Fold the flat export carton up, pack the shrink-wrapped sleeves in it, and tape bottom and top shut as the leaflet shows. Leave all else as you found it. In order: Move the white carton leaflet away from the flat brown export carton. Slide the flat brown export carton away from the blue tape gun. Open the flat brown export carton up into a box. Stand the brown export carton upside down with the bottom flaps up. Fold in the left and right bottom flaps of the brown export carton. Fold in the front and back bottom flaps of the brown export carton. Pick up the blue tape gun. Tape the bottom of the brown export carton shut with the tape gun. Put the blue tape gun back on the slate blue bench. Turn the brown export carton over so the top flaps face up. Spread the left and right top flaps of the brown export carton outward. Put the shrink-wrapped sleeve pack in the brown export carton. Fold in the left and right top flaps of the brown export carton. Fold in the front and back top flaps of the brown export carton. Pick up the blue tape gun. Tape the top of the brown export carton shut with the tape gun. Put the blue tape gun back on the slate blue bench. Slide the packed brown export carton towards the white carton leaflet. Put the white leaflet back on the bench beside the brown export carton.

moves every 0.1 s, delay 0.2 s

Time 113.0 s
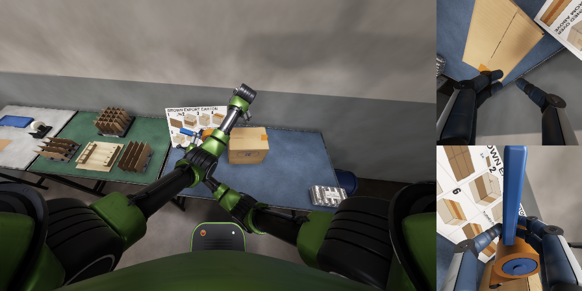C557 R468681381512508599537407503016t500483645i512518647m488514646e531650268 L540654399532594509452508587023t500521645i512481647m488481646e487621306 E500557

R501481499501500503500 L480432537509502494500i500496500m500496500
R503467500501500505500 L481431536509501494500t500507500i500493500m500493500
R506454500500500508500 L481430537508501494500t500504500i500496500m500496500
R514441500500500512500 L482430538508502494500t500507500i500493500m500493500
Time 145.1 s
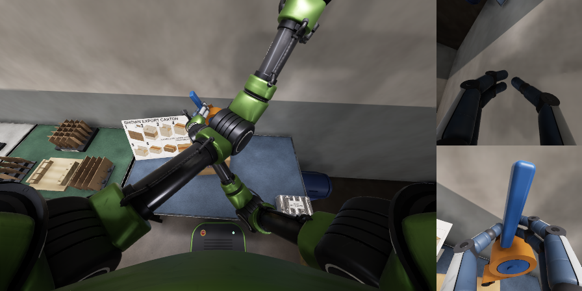C557 R482624381514510599576435496017t500482645i512519646m488514647e536651268 L572553392558567547438499578006t500512645i512489647m488489646e512580309 E500557

B522442491
B521447492
B519453493
B516459494
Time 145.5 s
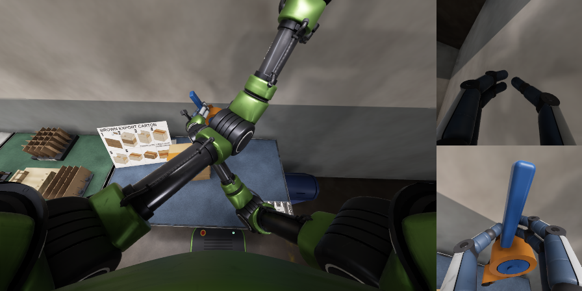C557 R482624381514510599576435496017t500482645i512519646m488514647e535651268 L572553392558567547438499578006t500512645i512489647m488489646e511580309 E500557

B513465495
B510472496
B507481497
B505489498
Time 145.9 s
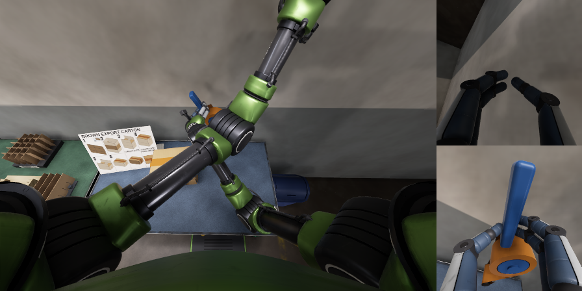C558 R482624381513510599576435496017t500482645i512519646m488514647e535651268 L572553392558567547438499578006t500512645i512489647m488489646e510580309 E500557

hold
hold
hold
hold
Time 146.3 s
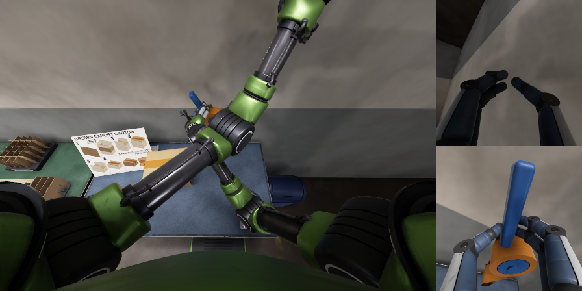C557 R482624381513510599576435496017t500482645i512519646m488514647e534651268 L571553392558567547438499578006t500512645i512489647m488489646e510580309 E500557

hold
hold
hold
hold
